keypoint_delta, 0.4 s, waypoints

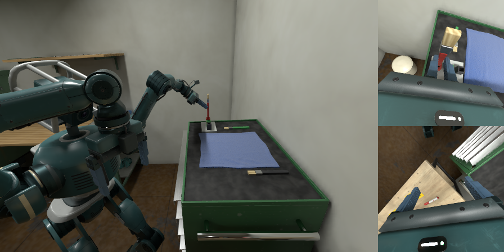R -165 265 333, 0 100 0, 52 0 85, 110. L 87 326 1028, 76 64 -2, -3 0 -100, 15. Base. Camera 1415, -2 40 91, 100 5 0

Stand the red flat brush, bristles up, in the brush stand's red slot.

R500500500 L500510500501501514500500485
